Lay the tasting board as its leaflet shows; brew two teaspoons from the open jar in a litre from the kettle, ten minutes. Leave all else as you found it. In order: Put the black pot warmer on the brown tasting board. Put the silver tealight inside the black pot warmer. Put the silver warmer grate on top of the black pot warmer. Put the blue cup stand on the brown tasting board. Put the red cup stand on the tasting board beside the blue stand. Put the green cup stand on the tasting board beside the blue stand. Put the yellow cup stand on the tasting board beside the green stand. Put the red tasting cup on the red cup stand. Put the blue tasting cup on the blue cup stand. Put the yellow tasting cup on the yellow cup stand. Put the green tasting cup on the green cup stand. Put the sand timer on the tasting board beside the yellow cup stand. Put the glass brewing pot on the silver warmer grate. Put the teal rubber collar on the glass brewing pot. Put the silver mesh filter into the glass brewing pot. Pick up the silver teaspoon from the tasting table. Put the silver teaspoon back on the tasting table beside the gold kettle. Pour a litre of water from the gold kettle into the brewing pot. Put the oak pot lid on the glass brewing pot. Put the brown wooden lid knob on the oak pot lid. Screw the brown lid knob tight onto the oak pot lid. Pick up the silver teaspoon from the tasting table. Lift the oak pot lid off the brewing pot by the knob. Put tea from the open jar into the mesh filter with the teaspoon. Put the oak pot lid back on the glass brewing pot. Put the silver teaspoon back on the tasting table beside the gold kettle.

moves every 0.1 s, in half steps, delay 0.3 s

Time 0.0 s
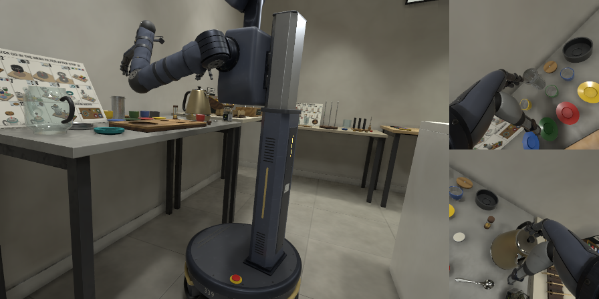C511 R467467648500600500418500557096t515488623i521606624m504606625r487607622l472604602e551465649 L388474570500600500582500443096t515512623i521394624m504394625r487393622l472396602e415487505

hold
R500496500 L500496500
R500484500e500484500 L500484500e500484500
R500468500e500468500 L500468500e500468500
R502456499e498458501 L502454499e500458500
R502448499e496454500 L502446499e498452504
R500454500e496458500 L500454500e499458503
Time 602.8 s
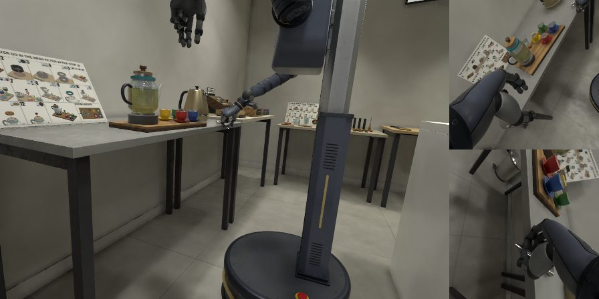C511 R505538603480594527418500442000t518536606i519554607m507544566r490541559l478540554e596449628 L475462428500600500558500418047t515484625i523423625m506423626r490460566l479461559e554401367

Rr500501499l500500499
Rt500503499i500499499m500500502r500500501l501500501
Rt500501500i500502500r500499505l500500502
Rt500499500i499505500m500500507r500499504l501499506
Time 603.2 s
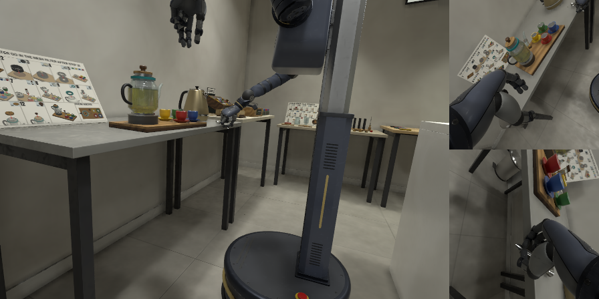C511 R505538603480594528418500442000t518536606i519554607m507544566r490542559l478540553e596450628 L475462428500600500558500418047t515484625i523423625m506423626r490460566l479461559e554401367

Rt500499500
Rm500500505r500500502l501499503
Rt500496500i499504500r500500502l500500501
Rr500500502l500500501
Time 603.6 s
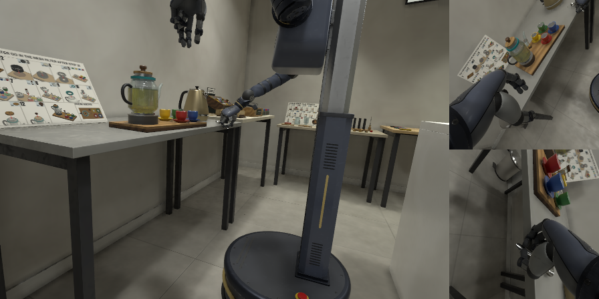C511 R505538603480594528418500442000t517536606i518557607m507543571r490541563l479540557e596450628 L475462428500600500558500418047t515484625i523423625m506423626r490460566l479461559e554401367

Rt500497500i500502500r500500502
hold
Rt500497500i499503500
Ri499503500
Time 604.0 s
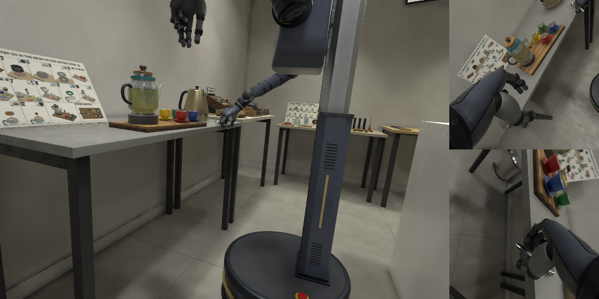C511 R505538603480594528418500442005t517532606i518561608m507544574r490541565l479539560e596450628 L475462428500600500558500418047t515484625i523423625m506423626r490460566l479461559e554401367

hold
hold
R500500500i500502500
hold
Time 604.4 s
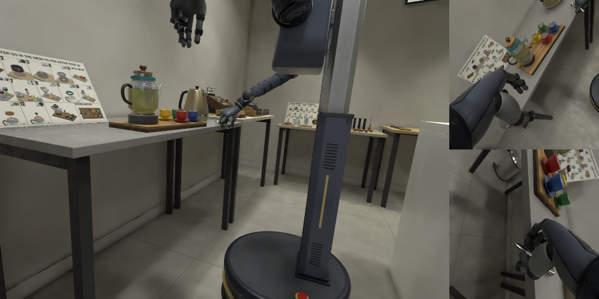C511 R505538603480594528418500442009t517529606i518563607m507544574r490541566l479539560e596450628 L475462428500600500558500418047t515484625i523423625m506423626r490460566l479461559e554401367

hold
hold
R500496500i499501501
R502490499
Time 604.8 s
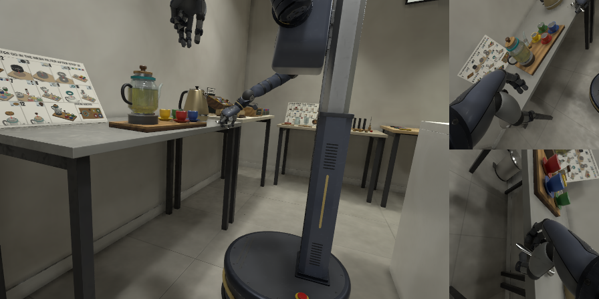C511 R505538603480594528418500442010t517529606i518565607m507544574r490541566l479539560e596449628 L475462428500600500558500418047t515484625i523423625m506423626r490460566l479461559e554401367

R502482499
R506478498
R517472497i500499499
R531468497
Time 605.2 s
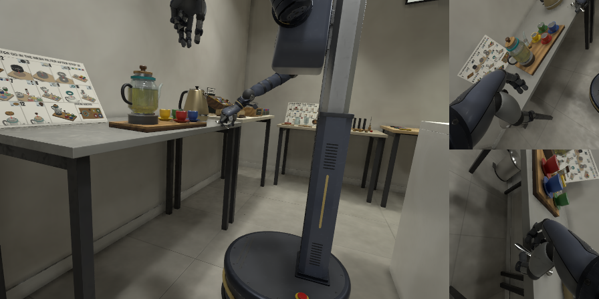C511 R505536603480594528418500442010t517529606i517565608m507544574r490541566l479539560e597449628 L475462428500600500558500418047t515484625i523423625m506423626r490460566l479461559e554401367

R552466496
R568466495
R571466493
R567470493
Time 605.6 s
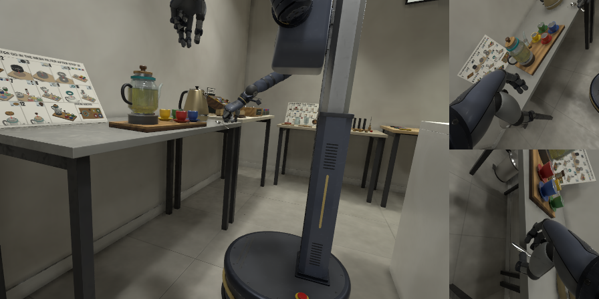C511 R512529602480594528418500442010t517529606i518565607m507544574r490541566l479539560e601439630 L475462428500600500558500418047t515484625i523423625m506423626r490460566l479461559e554401367

R549478495
R531486497
R514494500
R506498501
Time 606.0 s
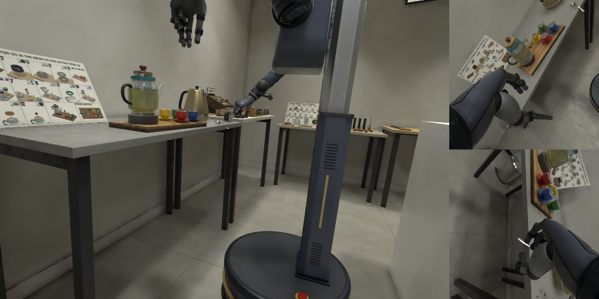C511 R525523601480594528418500442010t517529606i518565607m507544574r490541566l479539560e604424630 L475462428500600500558500418047t515484625i523423625m506423626r490460566l479461559e554401367

hold
hold
hold
R499502503503498501500
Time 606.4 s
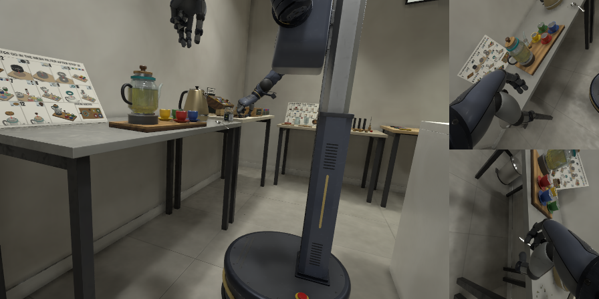C511 R528522601480594528418500442010t517529606i518565607m507544574r490541566l479539560e605419630 L475462428500600500558500418047t515484625i523423625m506423626r490460566l479461559e554401367

R502506511508494502500
R504512521515490502500
R501516532525484503500
R503520538534478505500
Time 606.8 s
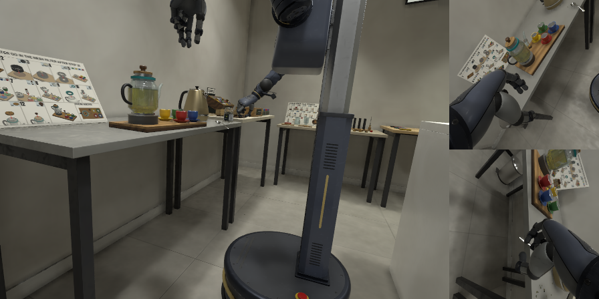C511 R528522601479593529419500441010t517529606i518565607m507544574r490541566l479539560e605419630 L475462428500600500558500418047t515484625i523423625m506423626r490460566l479461559e554401367

R504522547542472507500e509520499
R504524554549466507500
R500524557556458507500
R503524553561454504500
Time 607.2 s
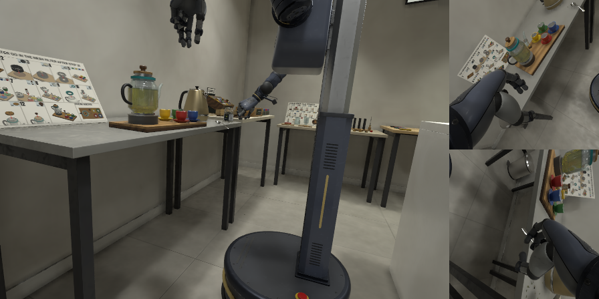C511 R528526611470583547430514430010t517529606i518565607m507544574r490541566l479539560e605422630 L475462428500600500558500418047t515484625i523423625m506423626r490460566l479461559e554401367

R500520552567450505500
R497516544570444506500
R494514535571440505500
R492510524573436506500e492524503
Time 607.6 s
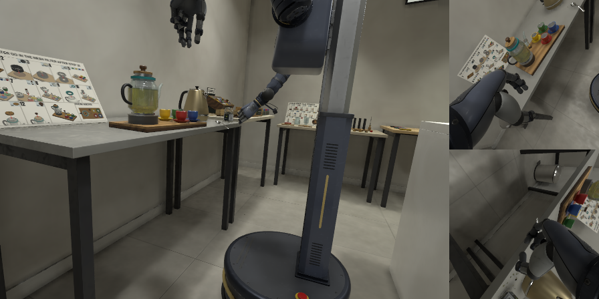C511 R527530624446553565454546424010t517529606i518565607m507544574r490541566l479539560e605426630 L475462428500600500558500418047t515484625i523423625m506423626r490460566l479461559e554401367

R490506514573434506500e484518505
R487504501575428507500e482516505
R491506489575424507500e477518505
R496508479568428507500e479514504
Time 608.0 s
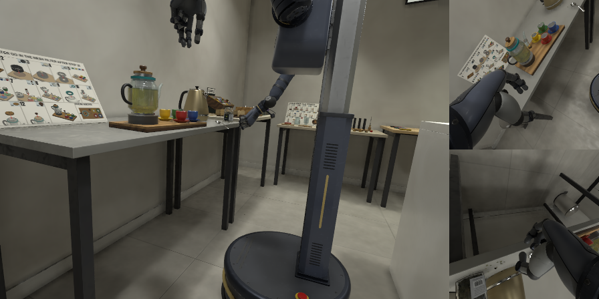C511 R524531629416518551483581444010t517529606i518565607m507544574r490541566l479539560e603431630 L475462428500600500558500418047t515484625i523423625m506423626r490460566l479461559e554401367

R502506473562432508500e479512504
R508508467555436508500e479510504
R511508469549440510500e483506503
R515510472543444508500e485504502
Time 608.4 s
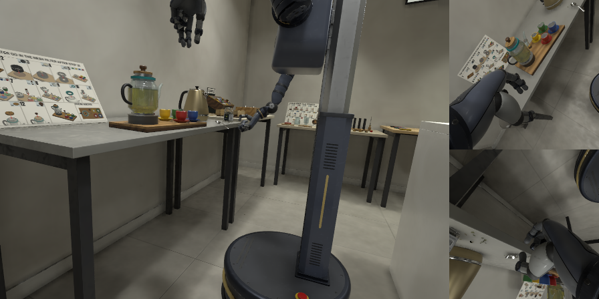C511 R522531623400496501496599489010t517529606i518565607m507544574r490541566l479539560e599434631 L475462428500600500558500418047t515484625i523423625m506423626r490460566l479461559e554400367

R517508475538452507500e485504502
R517508478529460505500e489502502
R514506482522468505500e489502502
R512504490514478503500
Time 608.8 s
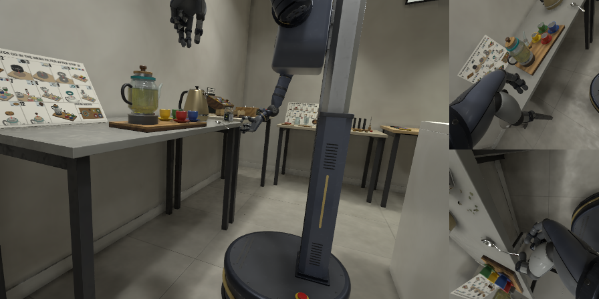C511 R526533615409497459487597520010t517529606i518565607m507544574r490541566l479539560e595435632 L475462428500600500558500418047t515484625i523423625m506423626r490460566l479461559e554400367

R506502494507488503500
R503502498503496501500
hold
hold
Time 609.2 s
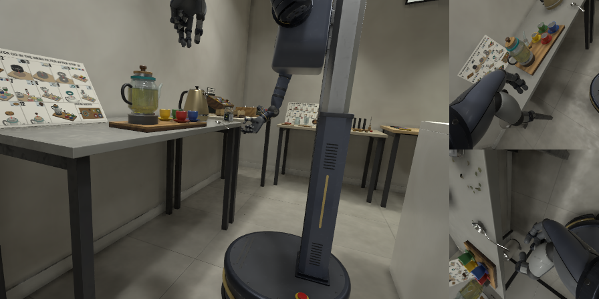C511 R529534611418500443481594528010t517529606i518565607m507544574r490541566l479539560e594435632 L475462428500600500558500418047t515484625i523423625m506423626r490460566l479461559e554400367

hold
Rt500499502i500502503m499500502
Rt501492510i498511512m499500513
Rt500478517i499524517m498516537
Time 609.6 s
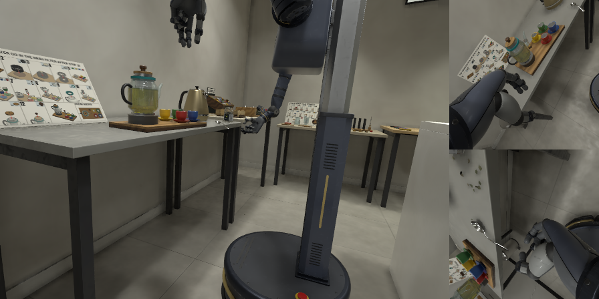C511 R529534611418500442480594529010t517529606i518565607m507544574r490541566l479539560e594435632 L475462428500600500558500418047t515484625i523423625m506423626r490460566l479461559e554400367

Rt499467515i503534513m498540547
Rt498469506i506527504m499555534
Rt498480500i506511500m502547514
Ri504504499m502527502
